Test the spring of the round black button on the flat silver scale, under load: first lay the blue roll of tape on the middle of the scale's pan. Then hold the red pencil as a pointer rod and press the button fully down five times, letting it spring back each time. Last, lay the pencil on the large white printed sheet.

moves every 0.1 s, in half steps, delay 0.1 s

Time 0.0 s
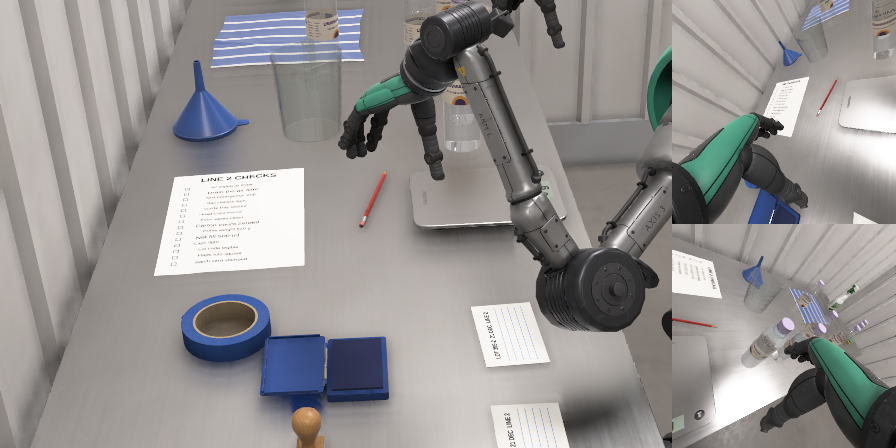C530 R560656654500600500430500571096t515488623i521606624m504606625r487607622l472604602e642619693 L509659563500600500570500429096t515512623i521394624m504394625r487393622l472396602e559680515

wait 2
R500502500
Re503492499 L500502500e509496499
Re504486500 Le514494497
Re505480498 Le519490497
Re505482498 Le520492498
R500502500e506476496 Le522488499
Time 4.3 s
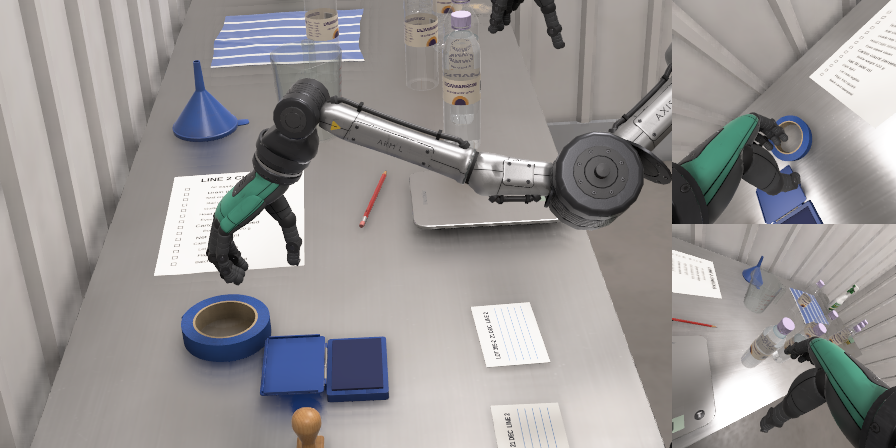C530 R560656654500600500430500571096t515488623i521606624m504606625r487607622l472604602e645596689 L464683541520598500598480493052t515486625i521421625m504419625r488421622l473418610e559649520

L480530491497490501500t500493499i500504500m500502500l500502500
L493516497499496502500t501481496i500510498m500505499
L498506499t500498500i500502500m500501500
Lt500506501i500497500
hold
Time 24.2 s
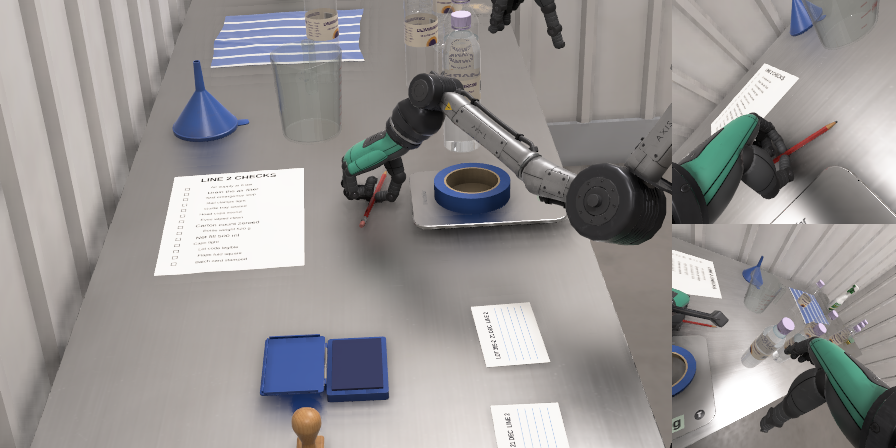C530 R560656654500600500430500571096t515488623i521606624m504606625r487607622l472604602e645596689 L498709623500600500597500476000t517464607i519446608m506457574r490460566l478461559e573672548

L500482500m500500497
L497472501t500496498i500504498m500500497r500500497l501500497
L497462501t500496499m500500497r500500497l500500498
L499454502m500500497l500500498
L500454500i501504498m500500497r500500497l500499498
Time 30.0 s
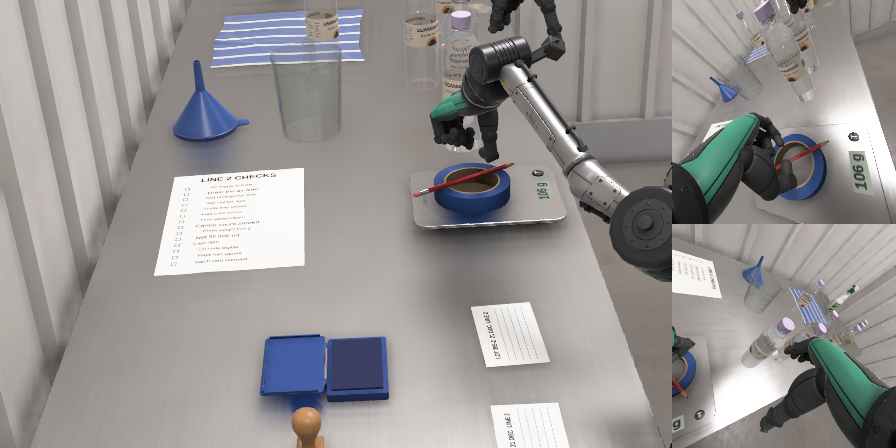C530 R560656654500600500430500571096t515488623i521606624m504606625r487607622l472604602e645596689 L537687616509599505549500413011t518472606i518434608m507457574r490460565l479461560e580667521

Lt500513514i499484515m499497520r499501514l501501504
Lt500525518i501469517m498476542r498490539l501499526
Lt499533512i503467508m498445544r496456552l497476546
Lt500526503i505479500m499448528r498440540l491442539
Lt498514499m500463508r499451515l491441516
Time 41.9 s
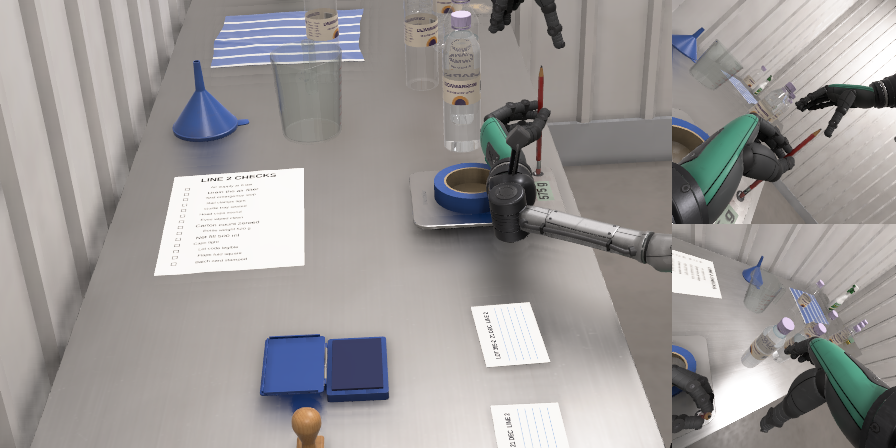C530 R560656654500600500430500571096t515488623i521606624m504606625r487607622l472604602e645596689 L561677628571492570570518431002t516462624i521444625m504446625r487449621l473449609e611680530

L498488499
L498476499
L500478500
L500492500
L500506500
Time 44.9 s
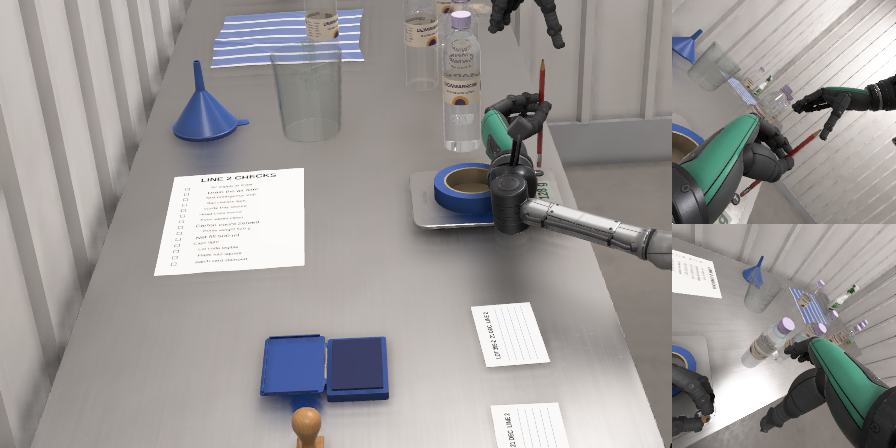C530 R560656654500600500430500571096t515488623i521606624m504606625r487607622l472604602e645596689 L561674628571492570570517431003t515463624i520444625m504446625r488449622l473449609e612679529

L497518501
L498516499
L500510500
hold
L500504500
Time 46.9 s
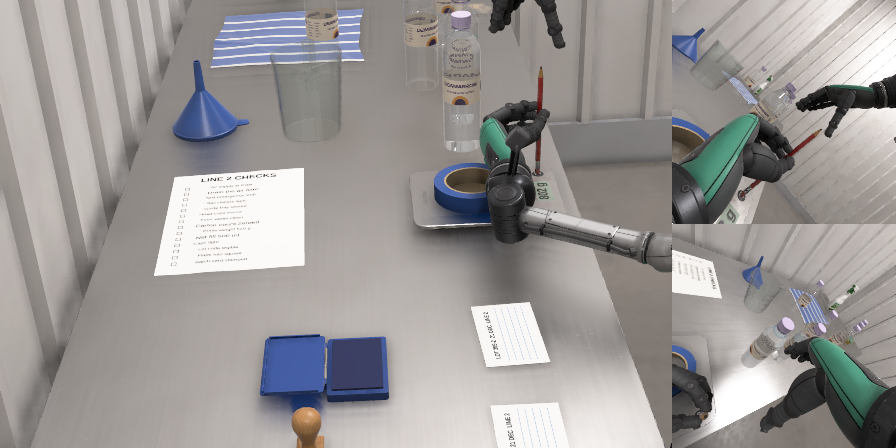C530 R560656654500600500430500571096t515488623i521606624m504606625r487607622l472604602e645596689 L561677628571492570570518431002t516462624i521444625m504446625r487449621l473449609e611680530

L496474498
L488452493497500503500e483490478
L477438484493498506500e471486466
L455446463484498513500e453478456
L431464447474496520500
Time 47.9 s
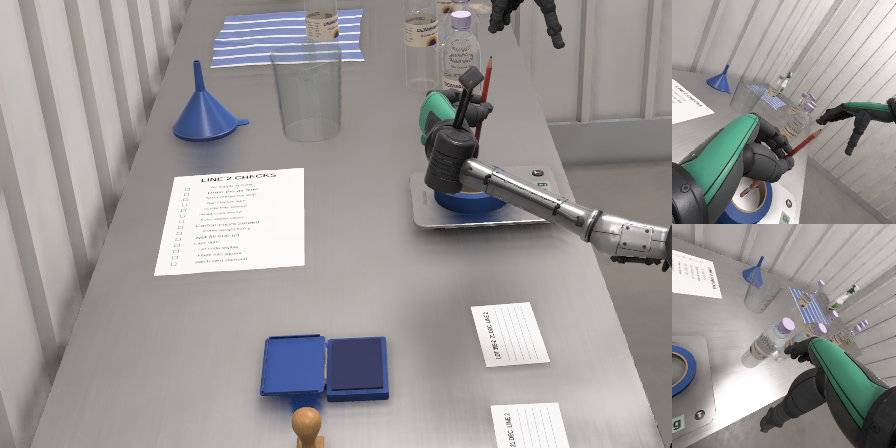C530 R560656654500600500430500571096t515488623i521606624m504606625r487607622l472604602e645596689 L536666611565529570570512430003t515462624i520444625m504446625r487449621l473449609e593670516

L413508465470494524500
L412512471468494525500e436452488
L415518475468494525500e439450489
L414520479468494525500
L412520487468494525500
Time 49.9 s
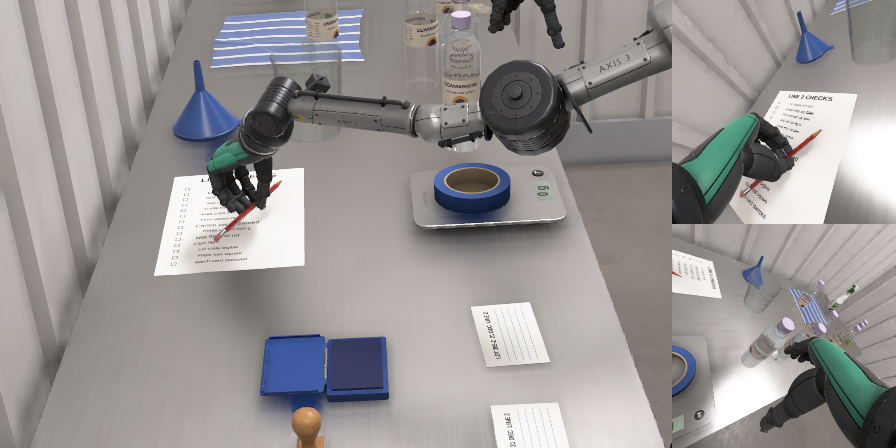C530 R560656654500600500430500571096t515488623i521606624m504606625r487607622l472604602e645596689 L456697610508599511577501436002t515462624i520444625m504446625r487449621l473449609e546641555

hold
hold
L500506500
L500516500
L501522503
L501524503
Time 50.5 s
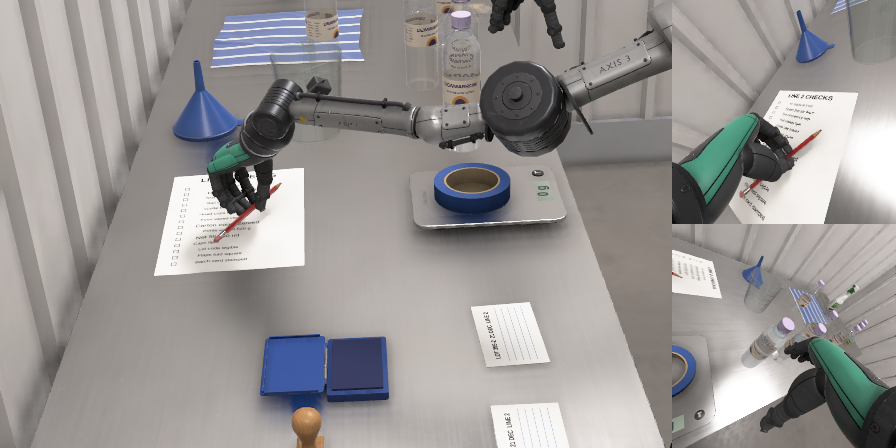C530 R560656654500600500430500571096t515488623i521606624m504606625r487607622l472604602e645596689 L456698610507599511577502436002t515462624i520444625m504446625r487449621l473449609e546642555

L501522503
L501518503
L502510501
L502504501
hold
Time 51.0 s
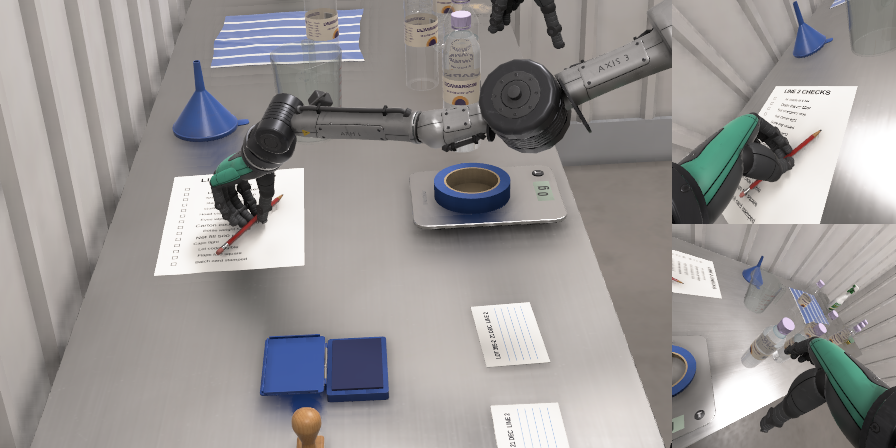C530 R560656654500600500430500571096t515488623i521606624m504606625r487607622l472604602e645596689 L456703611507599511577502436002t515462624i520444625m504446625r487449621l473449609e546642558

hold
Lt500490497i500506498m500503499
Lt500497499i500502499m500501499r500501500
Lt500501500i500499500m500499500r500499500
Lt500501500i500499500m500498500r500498500l500498500
Lt500501500i500498500m500498500r500497500l500497500
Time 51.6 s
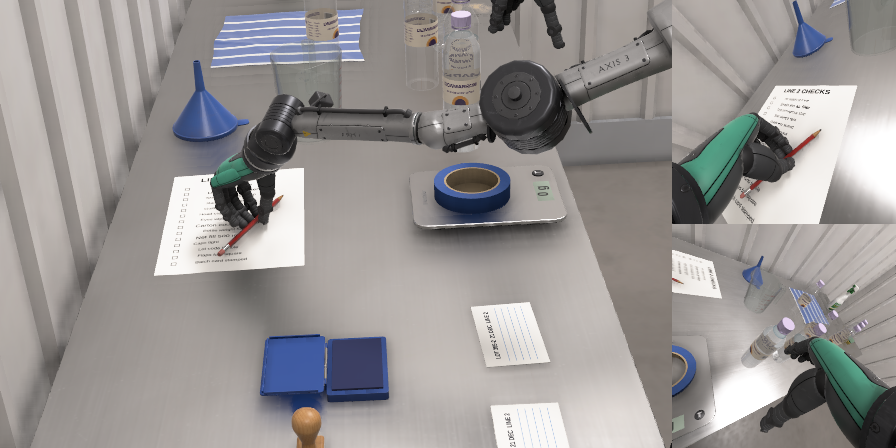C530 R560656654500600500430500571096t515488623i521606624m504606625r487607622l472604602e645596689 L456704611507599511577502436004t516464625i521443625m504446625r487449621l473449609e547643558

Lt500502500i500498500m500497500r500497500l500496500
Lt500505500i500494500m500493500r500493500l500494500
Lt500507500i500493500m500491500r501492500l500489500
Lr500491500l500491500
Lr500493500l500493500
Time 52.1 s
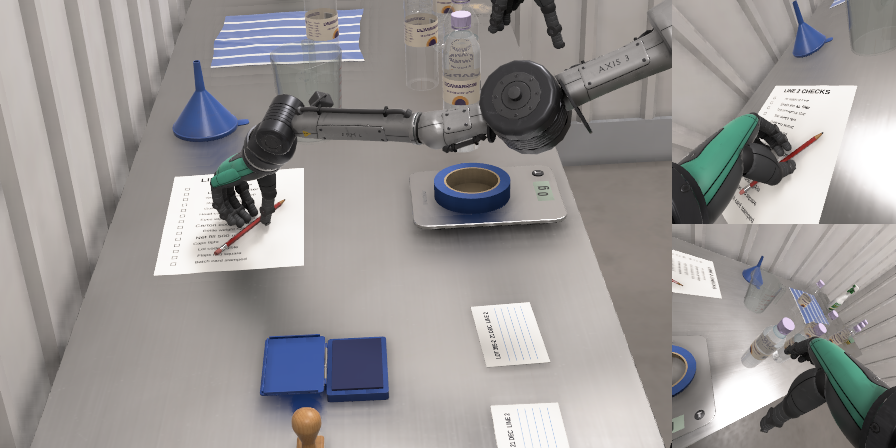C530 R560656654500600500430500571096t515488623i521606624m504606625r487607622l472604602e645596689 L456704611507599511577502436016t515469625i521437625m504438625r487441621l473441609e547643558

Ll500495500
hold
L500496500
L501486498
L503472499t499502500i500498500m500498500r500498500l500498500
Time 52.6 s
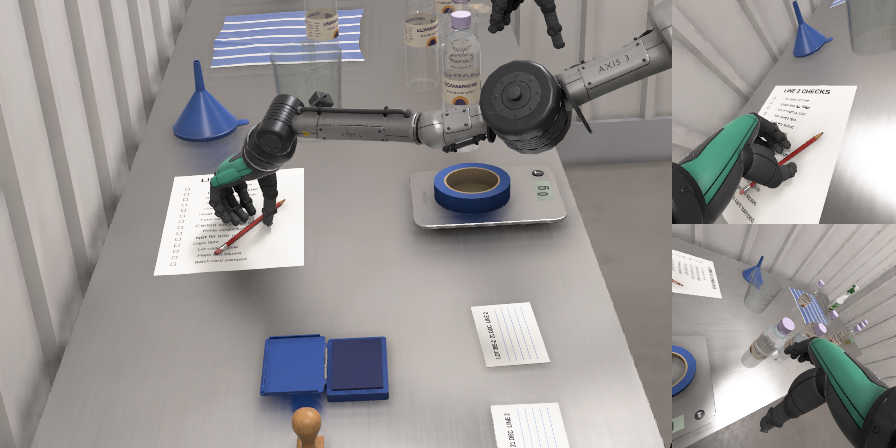C530 R560656654500600500430500571096t515488623i521606624m504606625r487607622l472604602e645596689 L456703611507599511577502436022t516472625i521435625m504434625r487434621l473432609e546643558

L510454498
L517438496r500498500
L533426490t500507500i500494500m500494500r500493500l500493500
L548422484t500502500i500498500m500498500r500498500l500498500
L555426482t500506500i500494500m500494500r500494500l500494500
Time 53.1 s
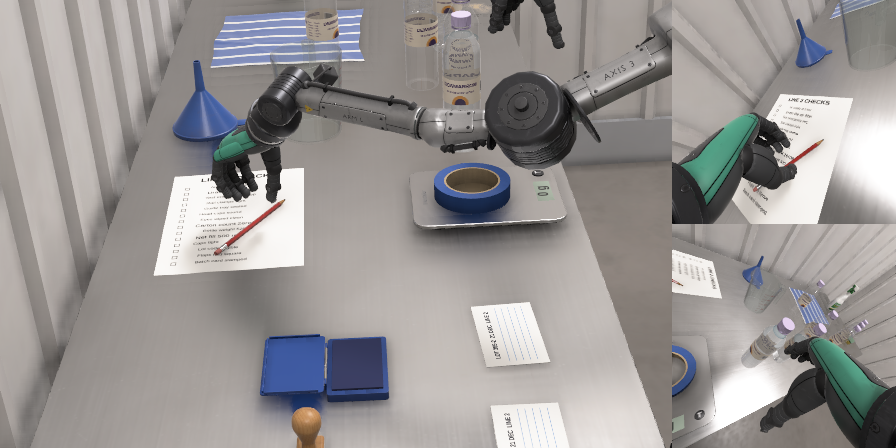C530 R560656654500600500430500571096t515488623i521606624m504606625r487607622l472604602e645596689 L459691610506599511577502436028t515475625i521432625m504431625r487431621l473429610e547643548

L550434484t500501500i500499500m500499500r500499500l500499500
L538450488t500507500i500493500m500493500r500493500l500493500
L524468490t500511500i500489500m500490500r500490500l500490500
L511484494t500511500i500489500m500489500r500489500l500493500
Ll500494499
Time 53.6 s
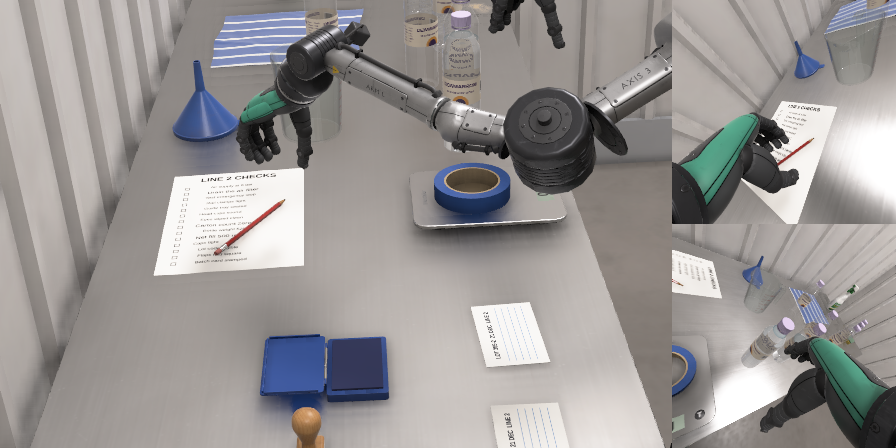C530 R560656654500600500430500571096t515488623i521606624m504606625r487607622l472604602e645596689 L470677607506599511577502436046t515484625i521422625m504422625r487422621l473419610e550642533

hold
hold
Ll500499500
hold
hold
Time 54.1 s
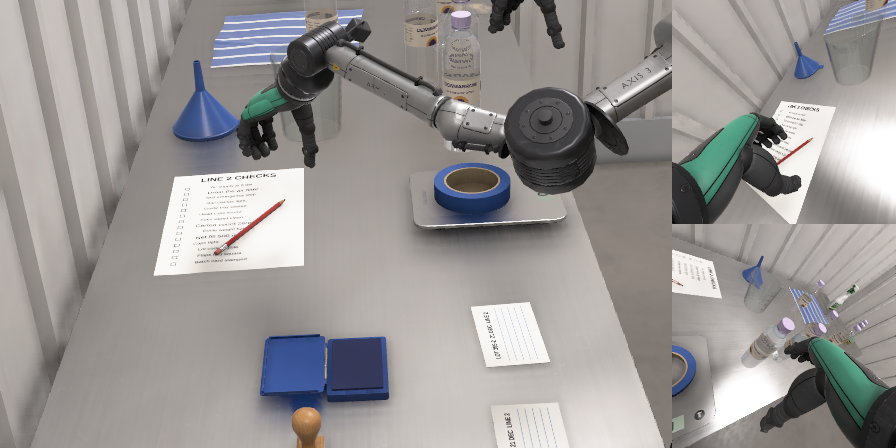C530 R560656654500600500430500571096t515488623i521606624m504606625r487607622l472604602e645596689 L470676606507599511577502436060t515490625i521416625m504416625r487415621l472413609e550641532

hold
hold
hold
hold
hold
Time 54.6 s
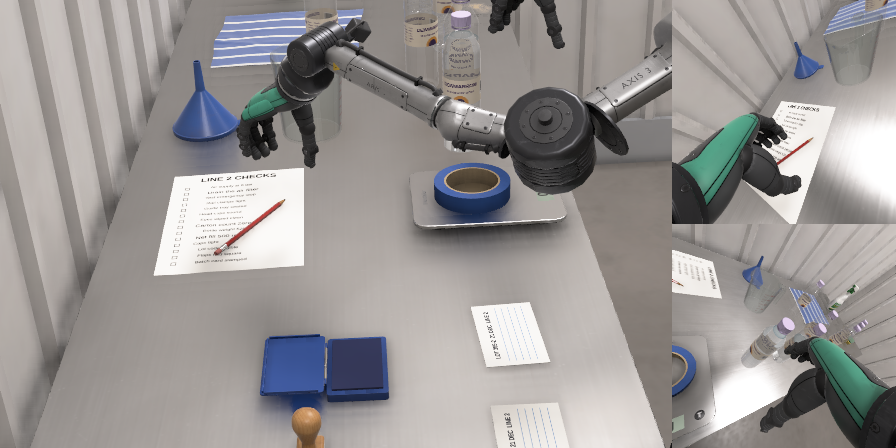C530 R560656654500600500430500571096t515488623i521606624m504606625r487607622l472604602e645596689 L470676606507599511577502436060t515491625i521416625m504416625r487415621l472413609e550641532

done
